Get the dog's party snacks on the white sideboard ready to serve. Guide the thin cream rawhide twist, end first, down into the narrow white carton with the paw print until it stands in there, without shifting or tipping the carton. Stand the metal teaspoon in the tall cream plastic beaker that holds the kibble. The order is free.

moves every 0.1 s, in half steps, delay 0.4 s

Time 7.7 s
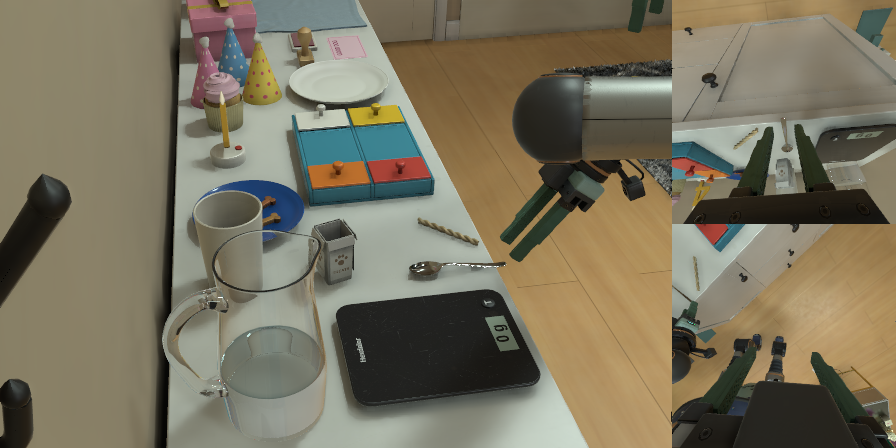C535 R614605524500600500559500581080e674563559 L561665465443582491515500401030e556588417

hold
hold
L500500500
L500500500500498500497
L500502500
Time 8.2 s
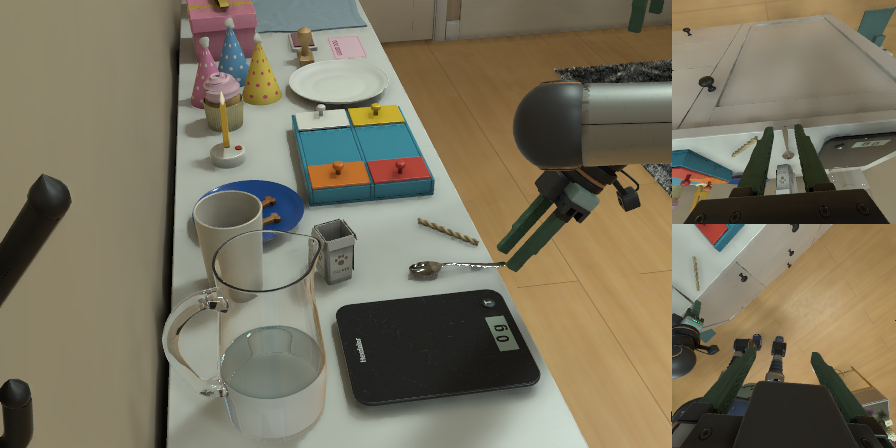C535 R614606524500600500559500581080e674563559 L560669465443582491515500401030e556590417

L498504499
L496506498
L495508497500500500497
L495510497
L494510499
L496508500
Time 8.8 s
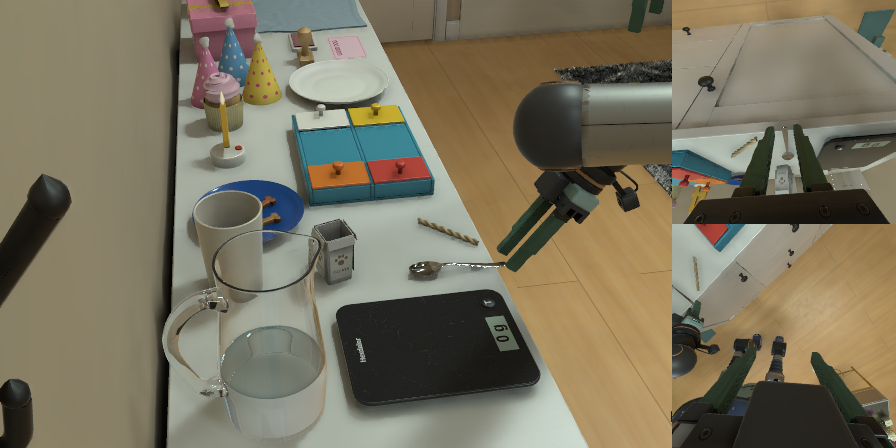C535 R614606524500600500559500581080e674563559 L560669465443582490516500401027e556591418

L498506499
L498502499
hold
hold
hold
